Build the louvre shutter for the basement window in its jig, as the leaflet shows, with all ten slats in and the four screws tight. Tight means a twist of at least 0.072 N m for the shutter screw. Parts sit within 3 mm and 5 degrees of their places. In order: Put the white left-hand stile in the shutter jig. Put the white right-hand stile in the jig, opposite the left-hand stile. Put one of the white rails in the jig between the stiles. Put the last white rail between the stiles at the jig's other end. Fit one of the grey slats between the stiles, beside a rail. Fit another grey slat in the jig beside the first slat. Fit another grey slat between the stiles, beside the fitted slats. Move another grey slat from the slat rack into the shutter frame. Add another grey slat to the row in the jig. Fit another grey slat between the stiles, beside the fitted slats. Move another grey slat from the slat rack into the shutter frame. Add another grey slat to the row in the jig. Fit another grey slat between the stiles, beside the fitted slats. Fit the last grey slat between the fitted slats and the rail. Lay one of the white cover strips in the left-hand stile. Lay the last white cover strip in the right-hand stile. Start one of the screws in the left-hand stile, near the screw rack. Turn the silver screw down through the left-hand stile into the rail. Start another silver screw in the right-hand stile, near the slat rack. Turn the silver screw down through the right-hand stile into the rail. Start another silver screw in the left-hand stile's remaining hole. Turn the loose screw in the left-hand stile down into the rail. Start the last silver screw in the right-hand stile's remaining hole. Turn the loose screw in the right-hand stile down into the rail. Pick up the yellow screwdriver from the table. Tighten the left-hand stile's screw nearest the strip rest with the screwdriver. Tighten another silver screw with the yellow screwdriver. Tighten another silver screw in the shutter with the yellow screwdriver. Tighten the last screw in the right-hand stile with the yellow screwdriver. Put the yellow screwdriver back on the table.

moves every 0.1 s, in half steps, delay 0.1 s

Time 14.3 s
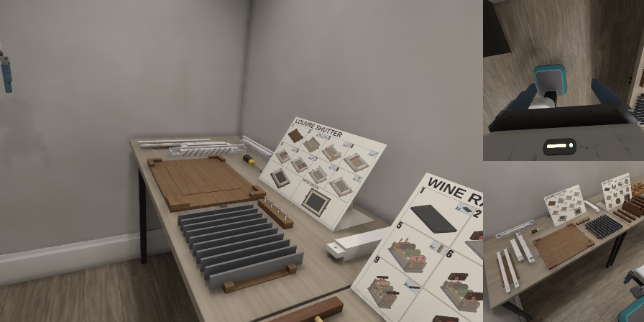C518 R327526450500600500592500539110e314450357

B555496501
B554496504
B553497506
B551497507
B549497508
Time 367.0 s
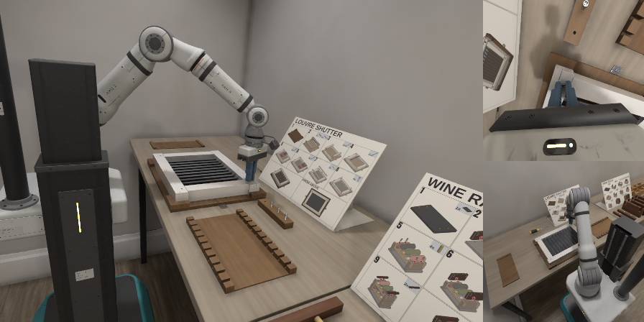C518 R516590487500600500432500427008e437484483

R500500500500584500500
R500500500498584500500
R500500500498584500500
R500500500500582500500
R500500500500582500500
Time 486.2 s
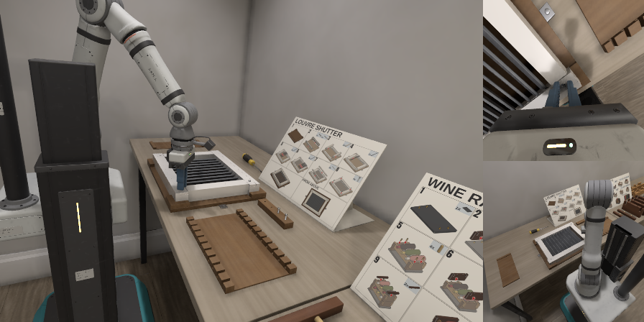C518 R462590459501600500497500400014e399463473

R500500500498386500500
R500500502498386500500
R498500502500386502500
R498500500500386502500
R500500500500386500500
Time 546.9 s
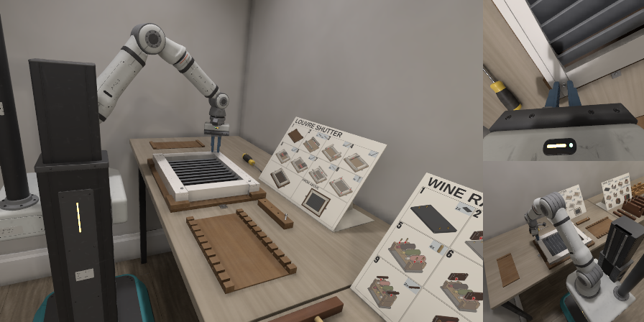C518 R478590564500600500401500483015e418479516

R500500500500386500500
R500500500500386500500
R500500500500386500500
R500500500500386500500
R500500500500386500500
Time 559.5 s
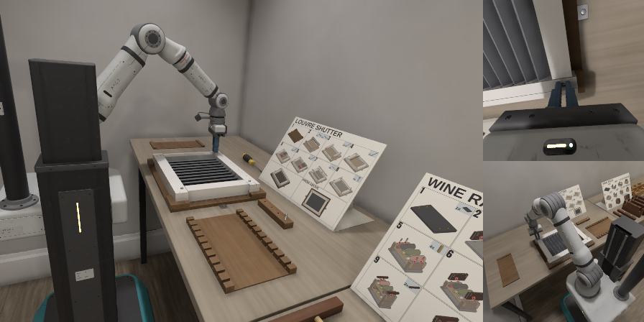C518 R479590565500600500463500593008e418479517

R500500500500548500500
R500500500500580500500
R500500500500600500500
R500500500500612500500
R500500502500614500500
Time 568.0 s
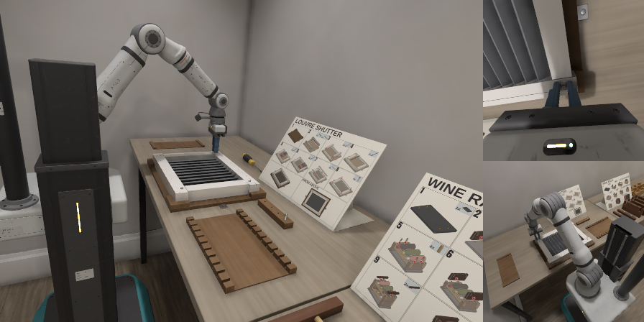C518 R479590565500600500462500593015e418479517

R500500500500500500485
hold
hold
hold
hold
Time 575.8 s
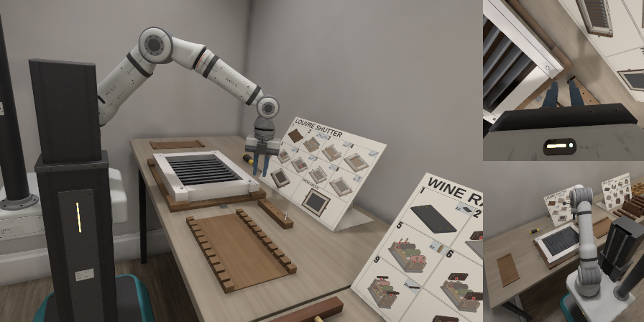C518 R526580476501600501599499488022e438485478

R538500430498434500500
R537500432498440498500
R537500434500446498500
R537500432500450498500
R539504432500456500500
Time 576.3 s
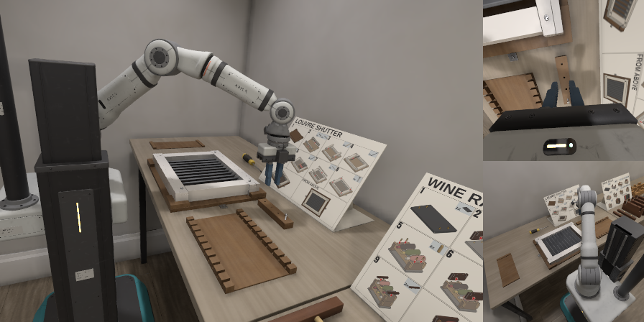C518 R535580459500600502591499542022e446493470

R537508436498462500500
R532520441498466498500
R528532450500468498500
R522540462500472500500
R515546473500476500500
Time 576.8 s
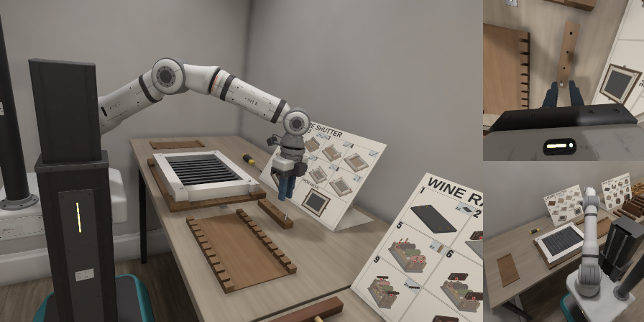C518 R543585444500600501572499569022e453504462

R511540482500484498500
R506528487500494498500
R503516493
R502506498
hold
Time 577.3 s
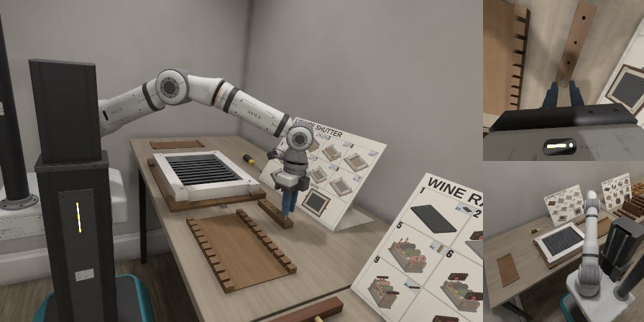C518 R545593440500600501565499576022e457511459

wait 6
R498500500500500500495
R498502500
R498506502
R498508502
R496508503
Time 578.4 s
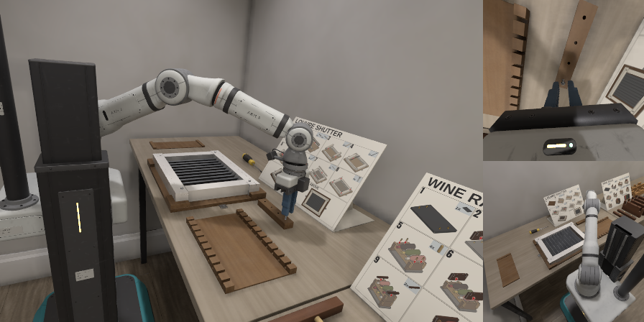C518 R545594440500600501566499575017e457511459

R496506501
R498504500
R500504500
hold
hold
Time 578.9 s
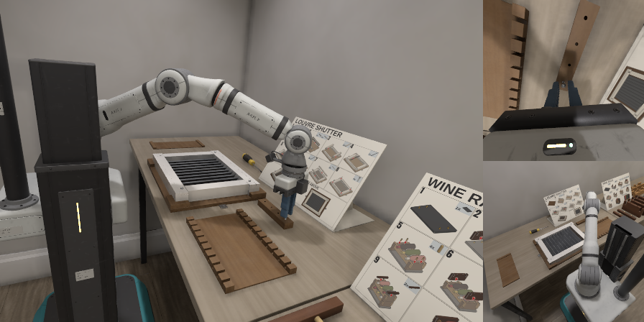C518 R545595440500600501566499575017e457511459

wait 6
R500500502500500500483
hold
hold
hold
hold
hold
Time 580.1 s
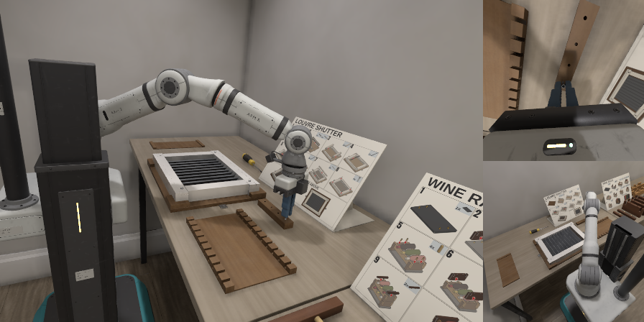C518 R545596440500600501566499575008e457511459

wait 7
R498490500
R498480500
R500474500
R500474500
R498468502500496500500
R494458503500492500500
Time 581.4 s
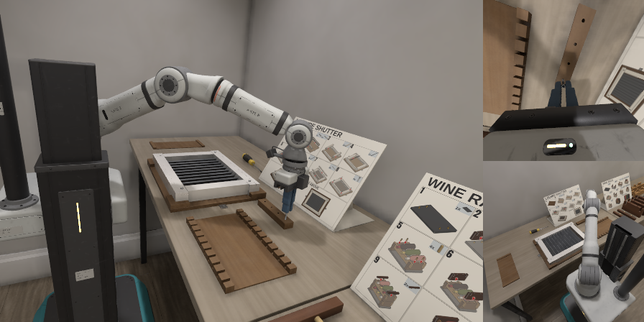C518 R545591440500600501566499575008e456510460

R487446508500486500500
R479438516500482500500
R461448529500480502500
R445466543500480502500
R432484553500480500500
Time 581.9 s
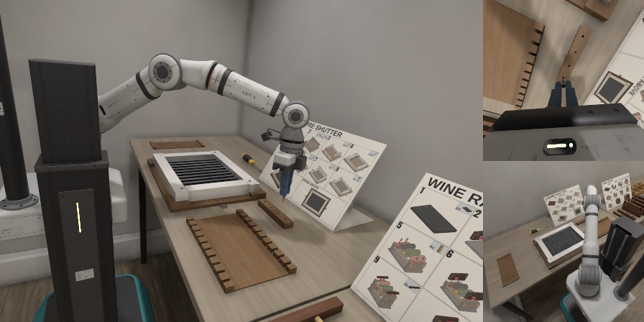C518 R540578444500600501556499583008e450500462

R423492559500480500500
R420498563500480500500
R422498561500480502500
R422496563500478502500
R422496563500480500500
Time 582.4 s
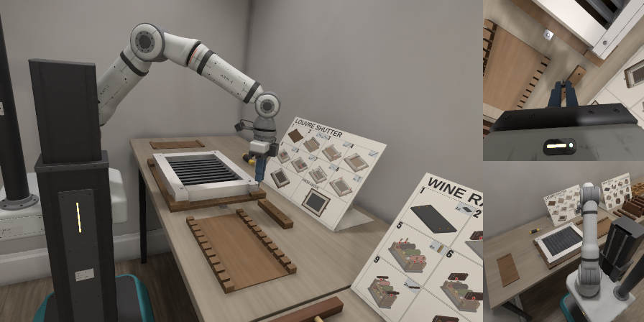C518 R521576459500600501540499592008e435482470

R420498563500480500500
R420498561500480502500
R420496561500480502500
R420496563500480502500
R420498563502480500500
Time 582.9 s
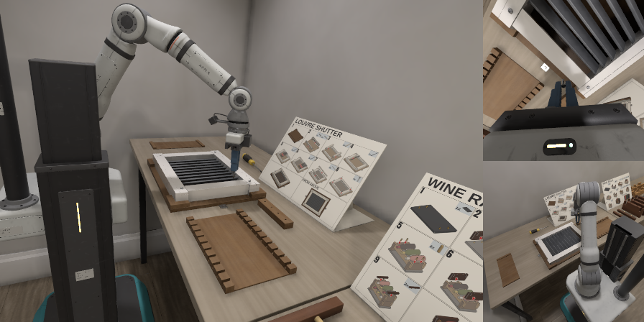C518 R501576475500600500522500598008e419471478

R422500563502480500500
R422498563500480500500
R422498563500480502500
R422498561500480502500
R421500559500480502500
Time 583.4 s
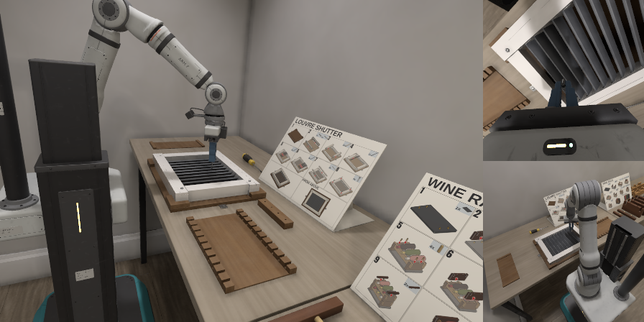C518 R480575492500600500504500600008e403464483

R419498559500480500500
R420498561502480500500
R420498561502480502500
R422498561500480502500
R422498563500480502500
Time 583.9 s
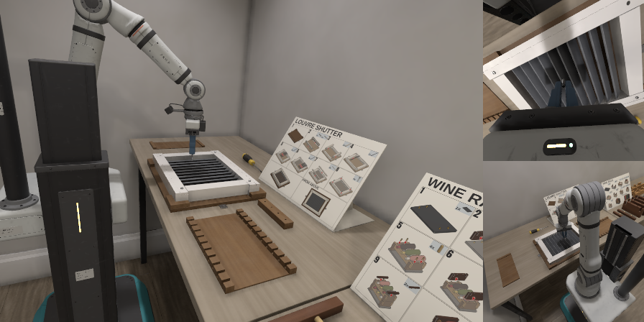C518 R462575507500600500488500599008e388460485

R422498563502480502500
R422498561502480502500
R422498561500480500500
R420498561500480500500
R424500561500480502500
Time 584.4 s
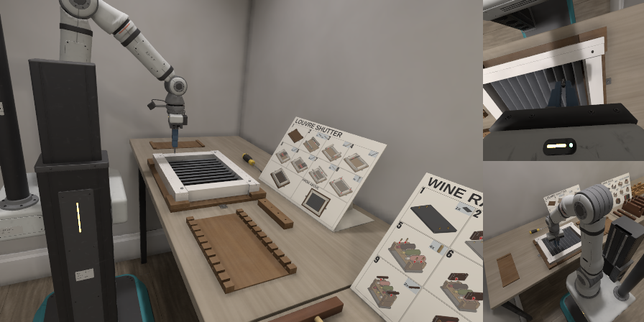C518 R439575524500600500468500595008e377459484

R436510552502484502500
R453522541502490502500
R468530528
R480528516
R491518508
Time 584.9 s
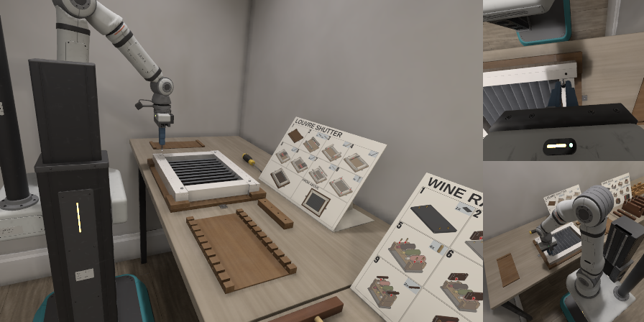C518 R425578536500600500457500590008e376459485

hold
hold
hold
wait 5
R500502500
R500504500
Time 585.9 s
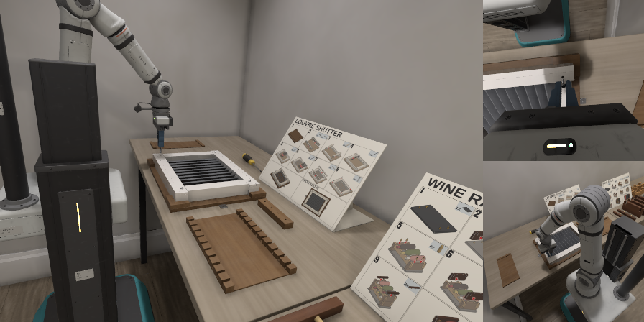C518 R424581537500600501457499590008e377459486

R500506498
R498508498
R498506498
hold
hold
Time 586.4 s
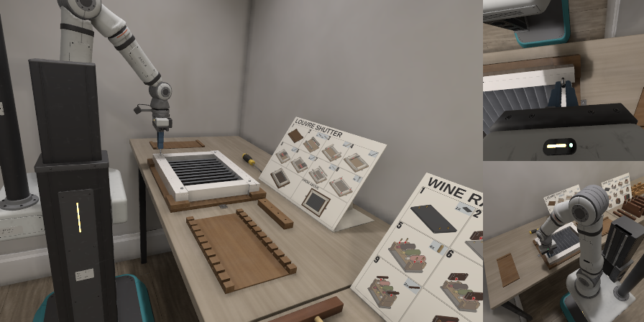C518 R423582537500600501457499590008e378459487

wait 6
R500502500
hold
R500504500
R500504500
R500504500
hold
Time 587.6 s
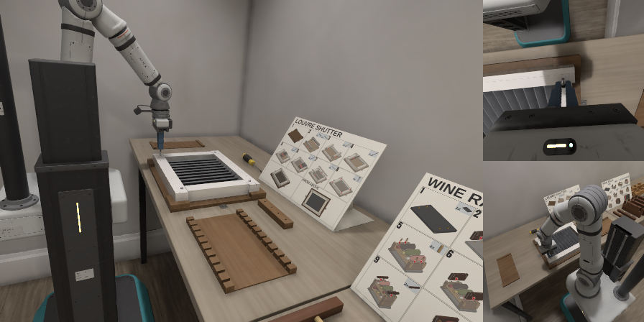C518 R423583537500600501457499590008e378459487

R500502500
R500504500
R500506500
R500506500
R500508500
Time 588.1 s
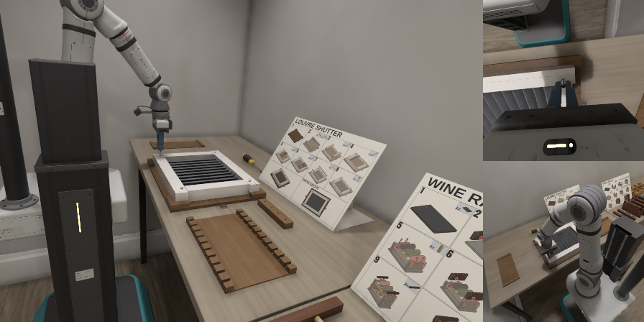C518 R423584537500600501457499590008e379459488

R500508500
R500508500
R500508500
R500508500
R500508500
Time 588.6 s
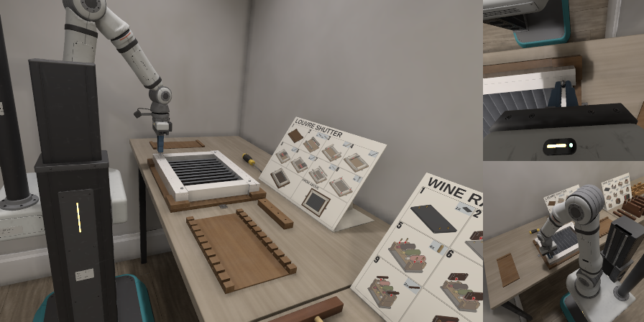C518 R423586537500600501457499590008e380460489

R500508500
R500508500
R500506500
R500504500
hold
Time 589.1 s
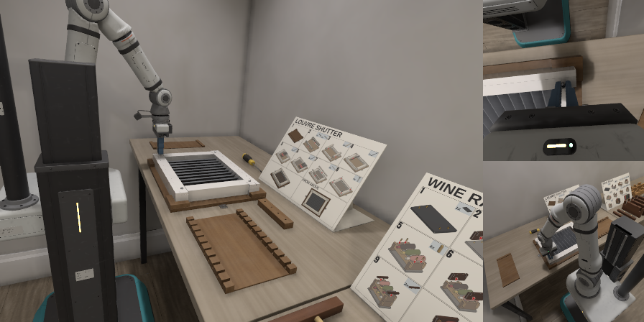C518 R423588537500600501457499590008e381460491

R500502500
R500502498
R500502498
R500502500
hold
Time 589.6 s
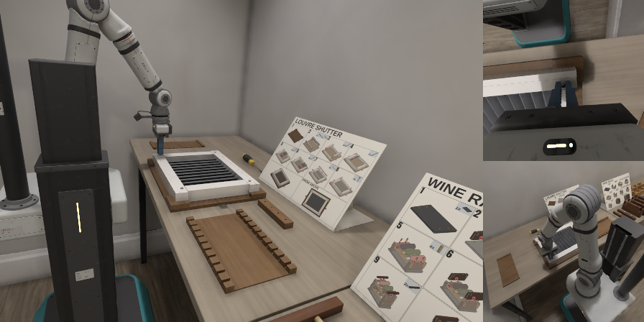C518 R423589537500600501457499590008e382460491

R500502500
R500504500
hold
hold
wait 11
R502500500500522500500
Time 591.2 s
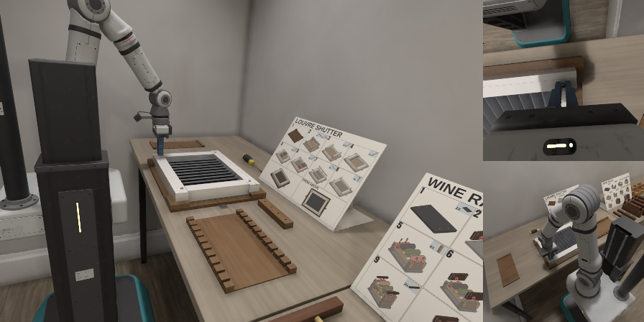C518 R423590537500600501457499590008e382460492

R502500500500548500500
R502500500500576500500
R500500500498598500500
R500500500498610500500
R500500500500612500500
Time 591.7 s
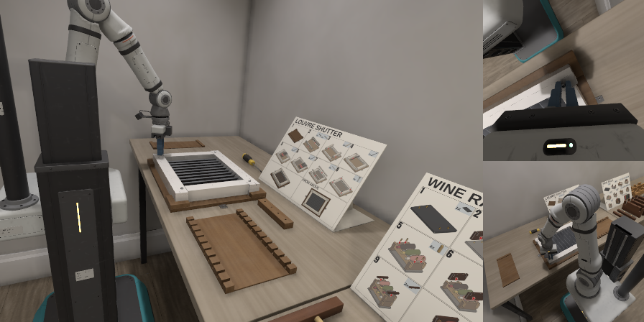C518 R424590537500600501506499600008e382460492

R500500500500612500500
R500500500500612502500
R500500500500612502500
R500500498500612500500
R500500498498612500500
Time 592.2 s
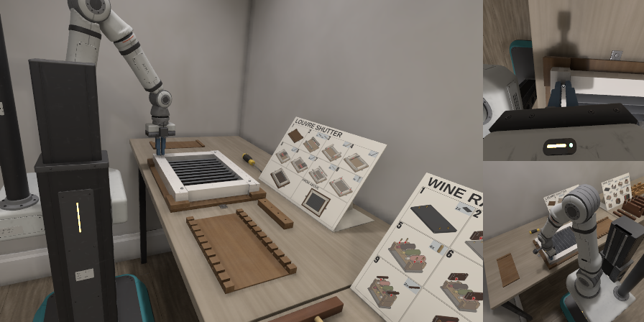C518 R424590536500600501582500558008e382460492

R500500498498612502500
R500500498500614502500
R500498498500614500500
R500498498498612500500
R500500500498612502500
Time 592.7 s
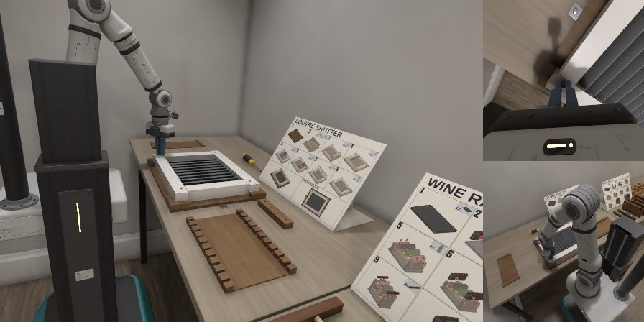C518 R424590536500600501592500461008e382460492

R500500500500612502500
R500500500500612500500
R500500500500612500500
R500500500500612500500
R500500500500612500500
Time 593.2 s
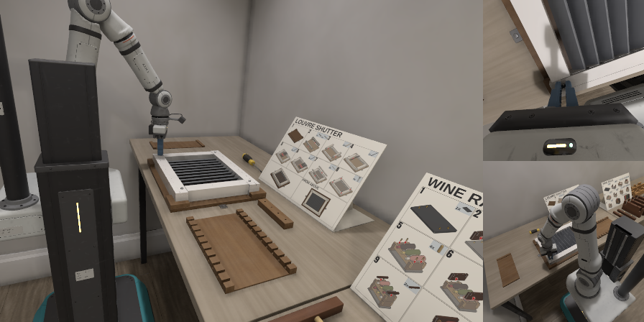C518 R423590536500600500507500400008e382460492

R500500500500612500500
R500500500500614500500
R500498502500614500500
R500498502500612500500
R500498500500612500500
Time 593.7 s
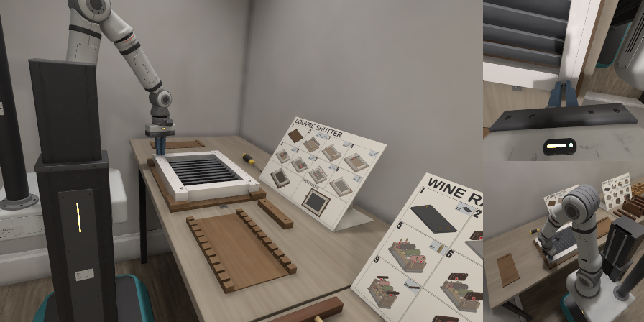C518 R423590536500600500419500441008e382460492

R500498500500612500500
R500498500500608500500
R500498500500590500500
R500498500500566500500
R500498500500536500500
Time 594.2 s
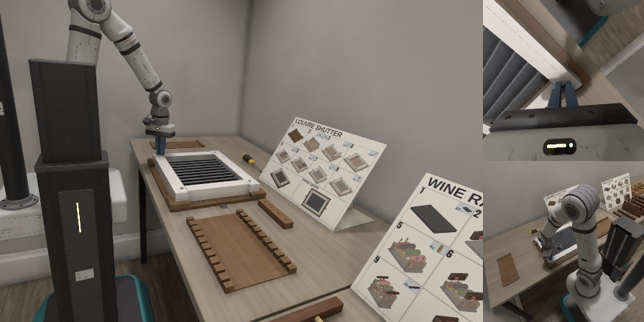C518 R423590537500600500403500524008e382460492

R500498500500514500500
hold
hold
R500498500500500500514
R500498500500500500507
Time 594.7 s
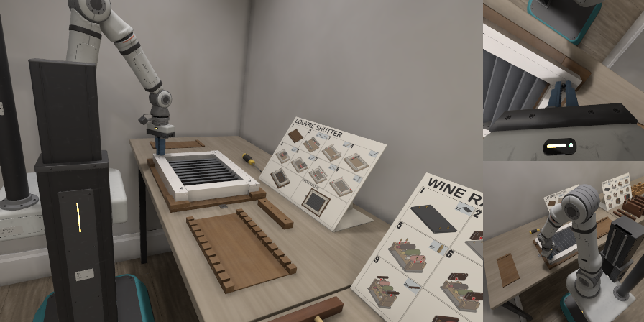C518 R423590537500600500411500546008e382460492

hold
hold
hold
hold
hold
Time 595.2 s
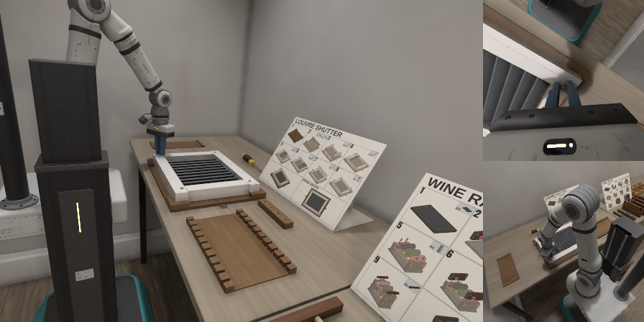C518 R423590537500600500411500546015e382460492

hold
R500502500500496500500
R500502500500478500500
R500500500500454500500
R500498500500422500500
R500500500500400500500
R500500500500388500500
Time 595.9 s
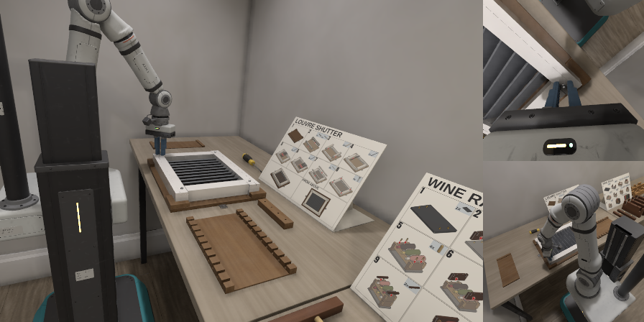C518 R423590537500600500403500525015e382460492

R500500500500386500500
R500500500500386500500
R500500500500386500500
R500500500500386500500
R500500500500386500500
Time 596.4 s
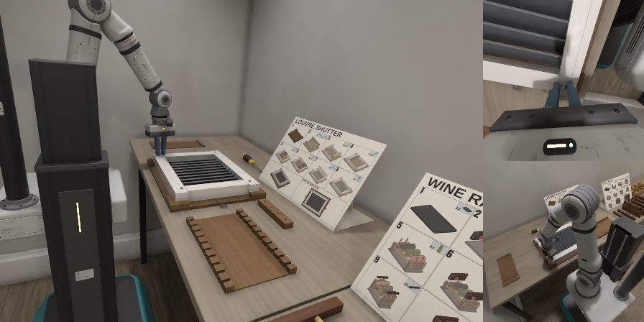C518 R423590536500600500427500432015e382460492

R500500500500386500500
R500500500500386500500
R500498498500384500500
R500498500500384500500
R500500500500386500500
